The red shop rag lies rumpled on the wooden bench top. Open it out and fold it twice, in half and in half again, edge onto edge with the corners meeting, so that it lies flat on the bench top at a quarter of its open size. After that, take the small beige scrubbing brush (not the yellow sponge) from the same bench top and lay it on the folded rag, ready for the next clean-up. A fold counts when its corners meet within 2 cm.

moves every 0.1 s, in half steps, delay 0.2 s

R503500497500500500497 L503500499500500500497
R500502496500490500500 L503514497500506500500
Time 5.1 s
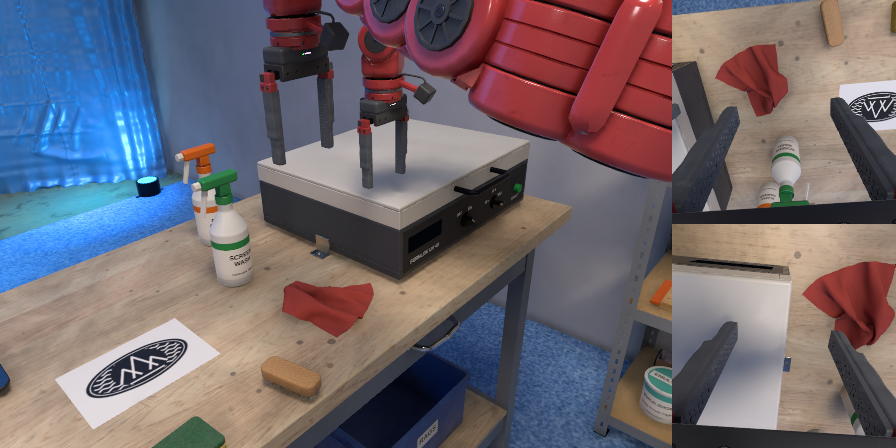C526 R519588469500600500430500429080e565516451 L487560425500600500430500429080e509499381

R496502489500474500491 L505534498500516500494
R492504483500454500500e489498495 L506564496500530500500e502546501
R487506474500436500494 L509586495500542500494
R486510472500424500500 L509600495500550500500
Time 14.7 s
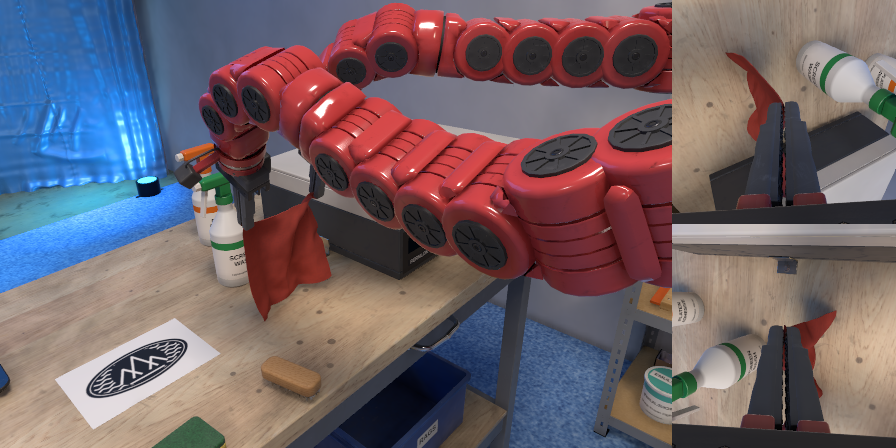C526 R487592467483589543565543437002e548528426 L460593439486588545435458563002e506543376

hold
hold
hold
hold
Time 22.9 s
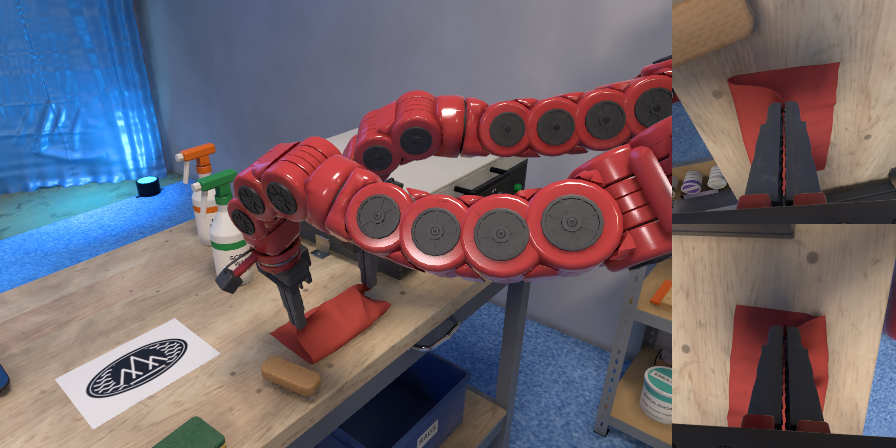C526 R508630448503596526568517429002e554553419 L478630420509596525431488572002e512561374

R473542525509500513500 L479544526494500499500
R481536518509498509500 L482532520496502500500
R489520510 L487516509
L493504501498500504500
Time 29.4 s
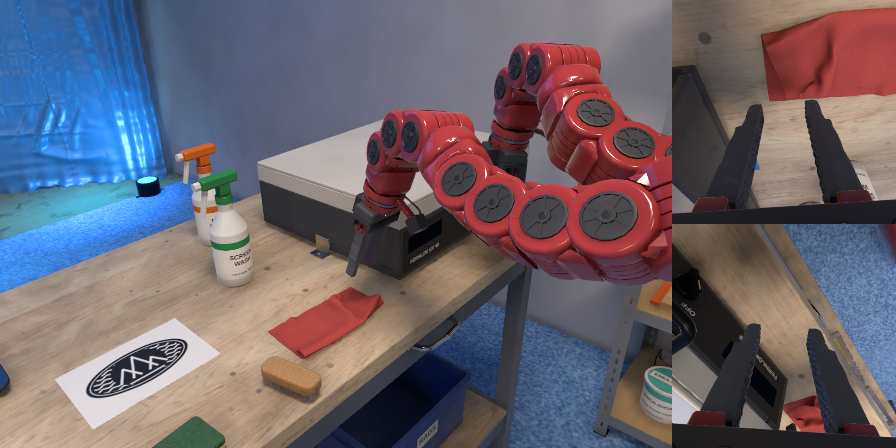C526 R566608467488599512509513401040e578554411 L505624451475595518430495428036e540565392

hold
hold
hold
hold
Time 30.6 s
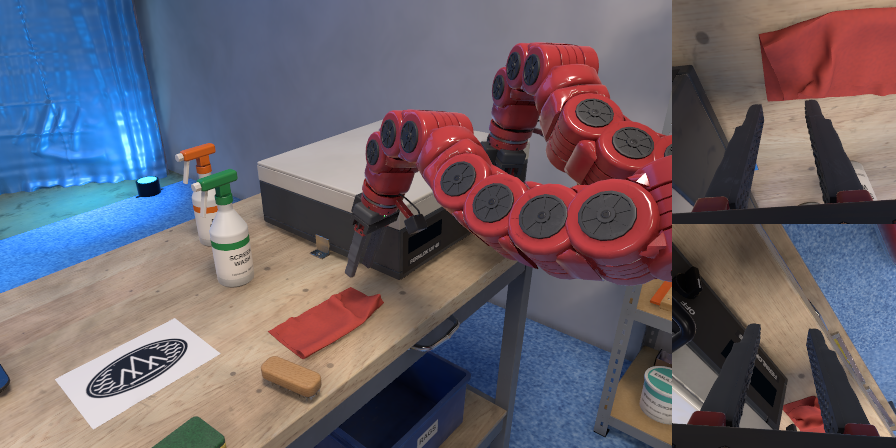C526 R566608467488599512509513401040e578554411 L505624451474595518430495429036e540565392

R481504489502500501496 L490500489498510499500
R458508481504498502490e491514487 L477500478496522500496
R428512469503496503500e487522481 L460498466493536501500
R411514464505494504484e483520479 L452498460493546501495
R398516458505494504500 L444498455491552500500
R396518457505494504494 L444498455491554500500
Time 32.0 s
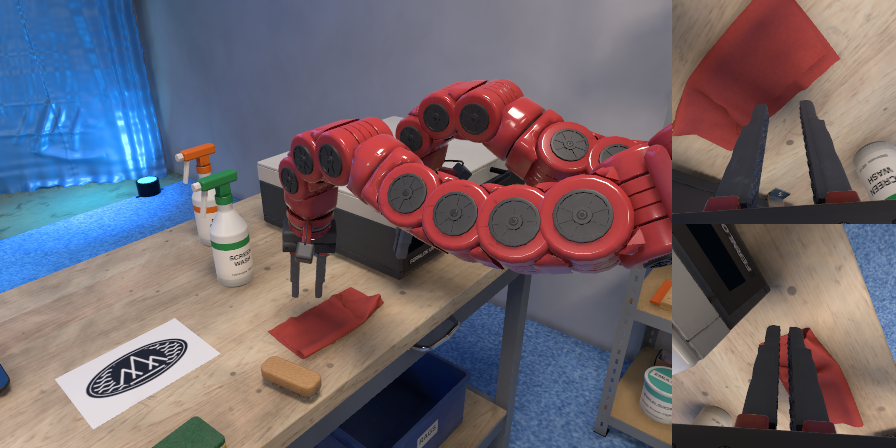C526 R519619452488596523518525405006e567561409 L480626432490597521401490501023e520562381

R420546507518496495500e431476536 L466524478503532499500
R438536505512498497500e437456528 L473520481502526501500
R464518501509500500500 L485510489501516503500
L496504494
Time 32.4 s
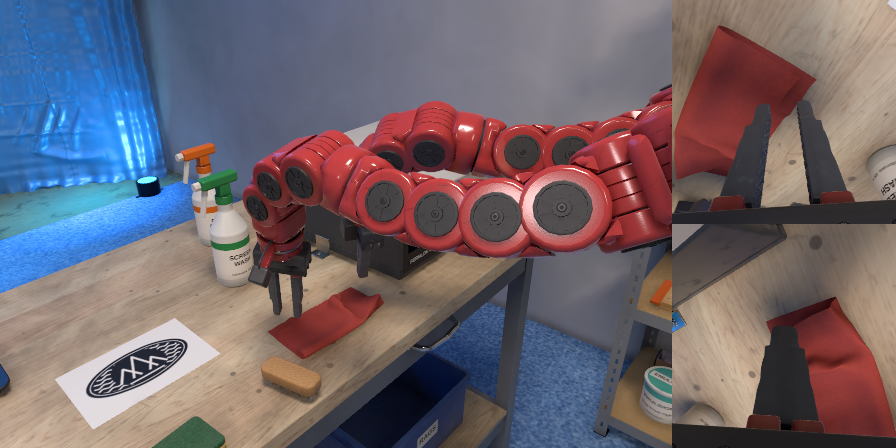C526 R503629453494594535522535409000e554557416 L473631428497597524403491523023e515562381

R498500499
hold
hold
hold
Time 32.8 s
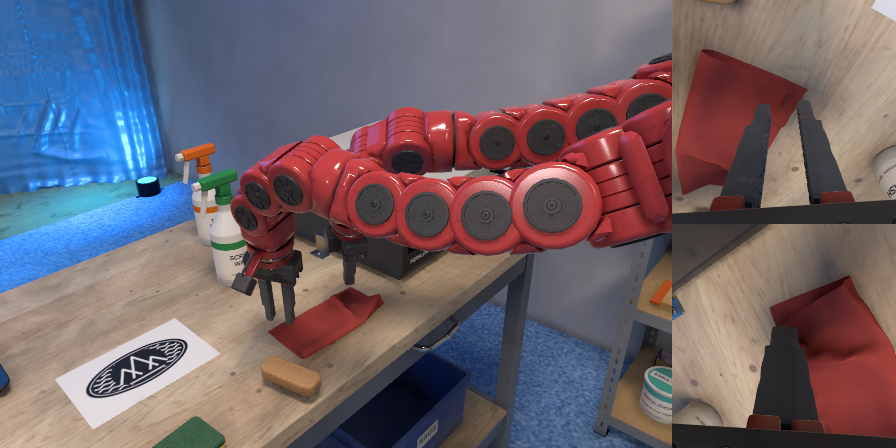C526 R500630453495593538521538410000e552555416 L471631427497597524404490528023e514562381

hold
hold
R504498502
hold
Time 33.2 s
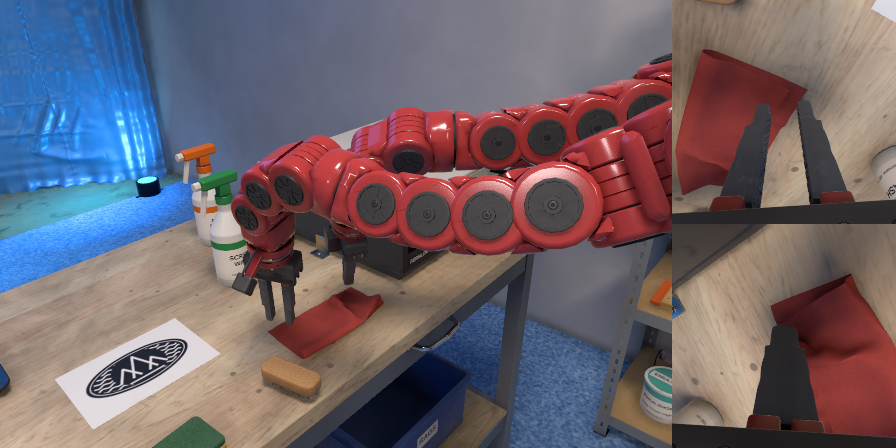C526 R500631453494593537521538410000e552556416 L471632427497597524404490528023e514562381

R504500502
hold
hold
hold
R501510503500498500500 L497510501500494491500
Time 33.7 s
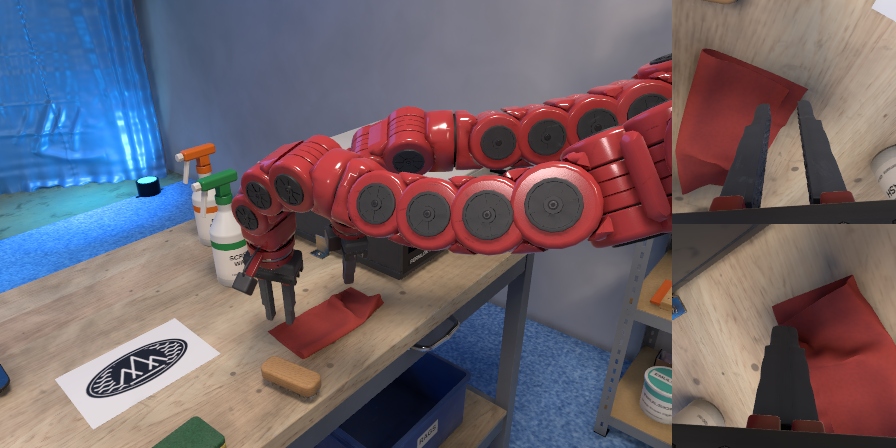C526 R500630453494593537521538410000e552555416 L471632427497597524404490528023e514562381

R500520504 L495520502501488483500
R499530506 L498530504501486478500
R503534508498500499500 L501530503499488482500
R502530501497500501500 L503524499499494488500
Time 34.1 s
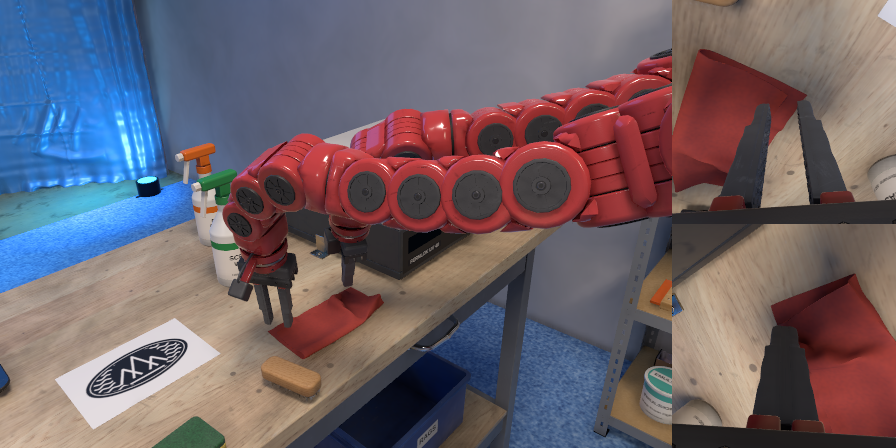C526 R500633454494592538522538410000e550554417 L470635427504597525402498522023e510556386

R503520499 L501514498
R503512497 L503508497
hold
hold
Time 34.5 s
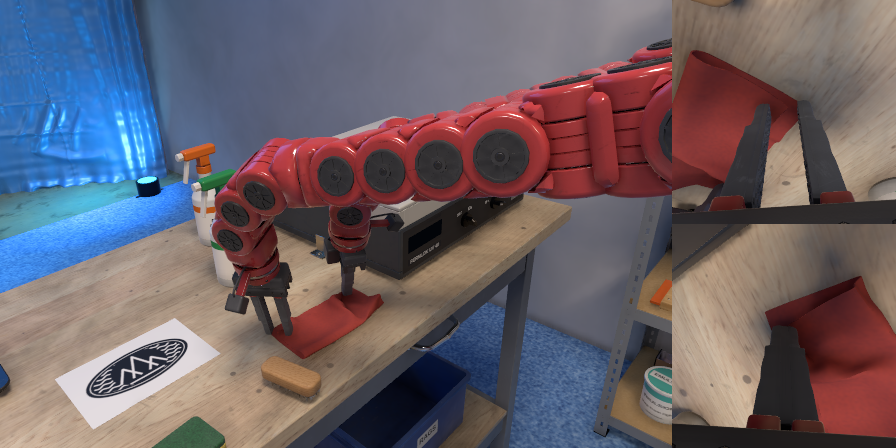C526 R499638455494593536522537410000e547554417 L470639427508597525402504519023e504553387

hold
hold
hold
L505498498
L508498497
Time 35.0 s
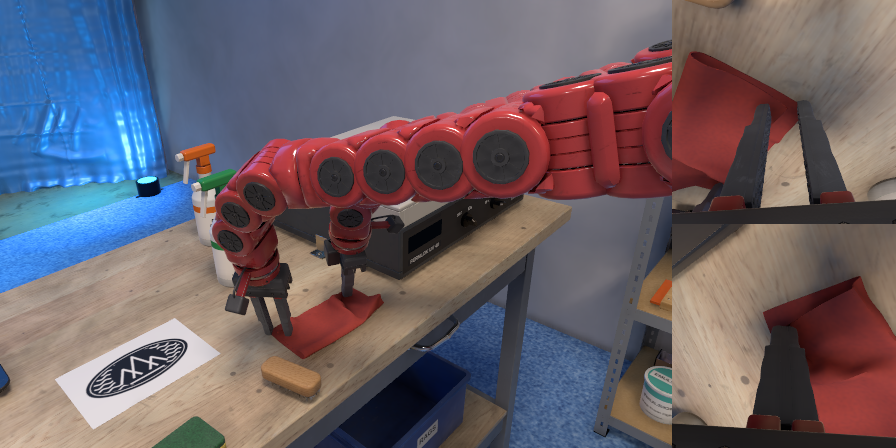C526 R499638455494593536522537410000e547554417 L470639427508597525402503519023e504553387

hold
hold
hold
hold
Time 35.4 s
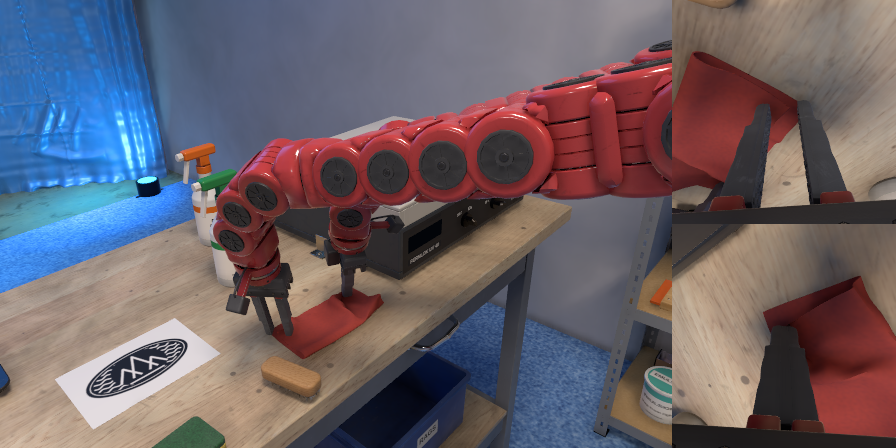C526 R499638455494593536522537410000e547554417 L470639427508597525402503519023e505553387

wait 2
R504502500 L504502500
hold
R504502500 L504504500
R505502498
R508504502 L505502498500500500494
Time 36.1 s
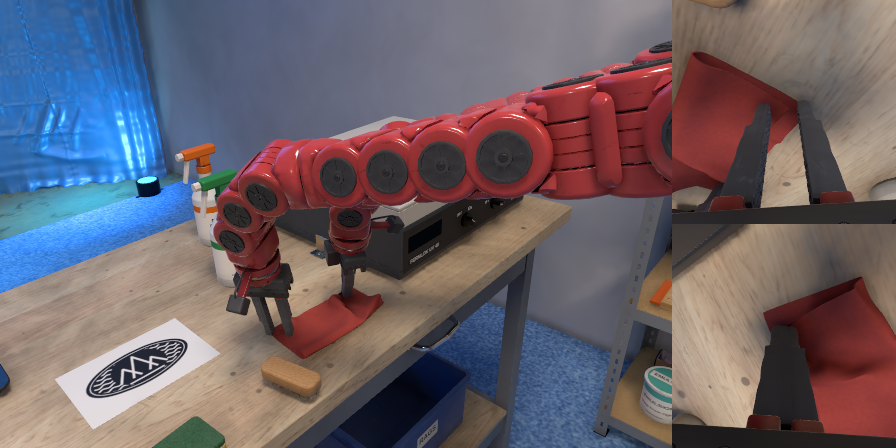C526 R499639455494593536522537410000e547554416 L470639427508597525402503519023e505553387

R509504504 L507502499
R512502508 L510502498500500500490
R514500508 L512502499500500500491
R516500509 L512502499
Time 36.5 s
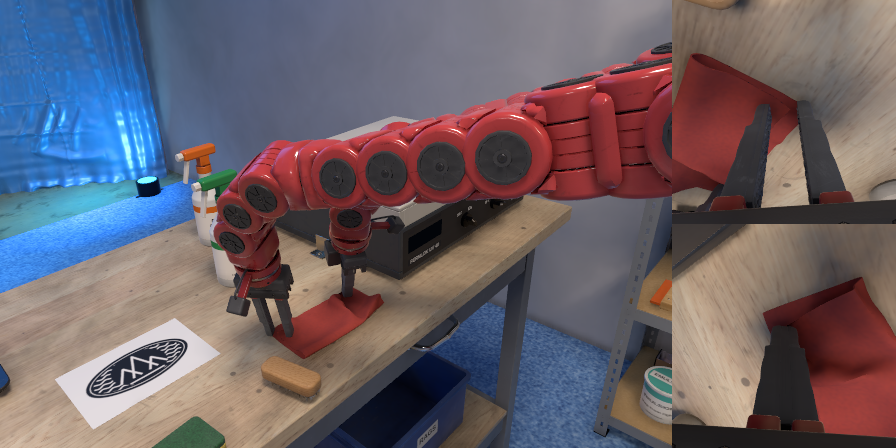C526 R499639455494593536522537410000e547553416 L471639427508597525402503519013e505553387

R513500510 L512502499500500500497
R513502510 L512502499
R514500508 L512502497
R513500510
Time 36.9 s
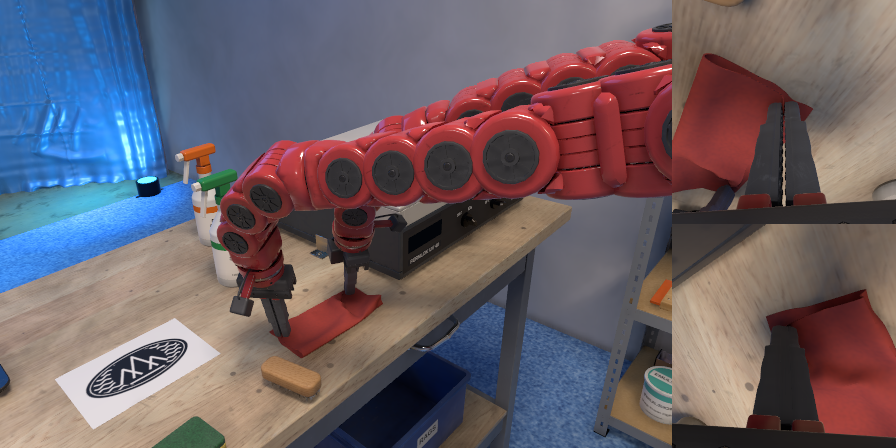C526 R501639457493593537522537410000e545548418 L472639427508596525402503519002e507554387

R510500511 L508504497
R508500510
hold
hold
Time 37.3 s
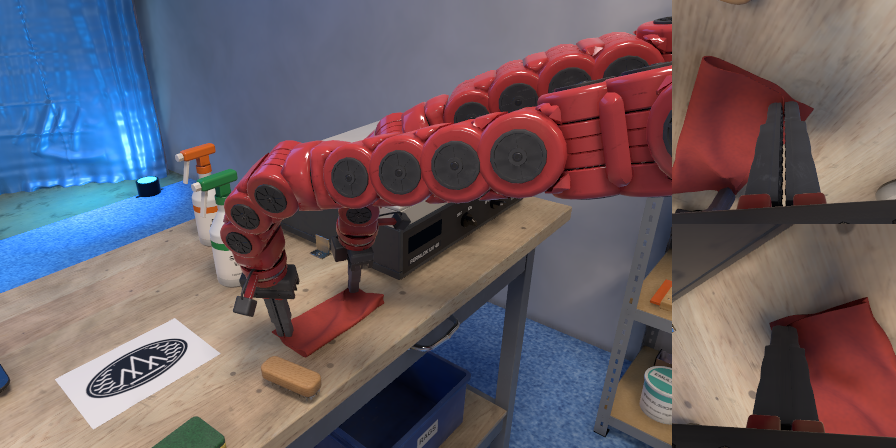C526 R502639459494593536522537410000e545546420 L473639427508596525402503519002e508554388

hold
L503500497501500503500
R503502499 L502494501503500503500
L498492504506500507500
